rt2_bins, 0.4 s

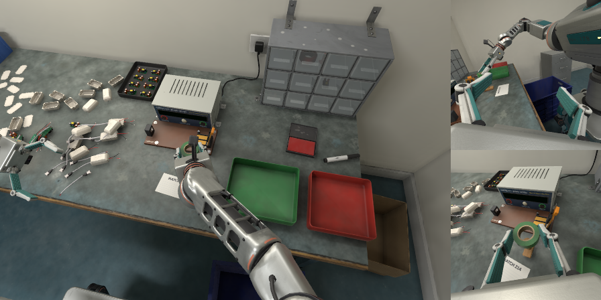R 719 -243 133, 69 38 -61, 48 -88 0, 61. L 526 136 183, -24 -97 -7, -90 25 -36, 144. Camera 349 -462 819, 49 13 -86, 21 -98 -3

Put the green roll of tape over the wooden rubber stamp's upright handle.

0 127 128 122 128 128 128 163 128 128 128 128 128 128 0
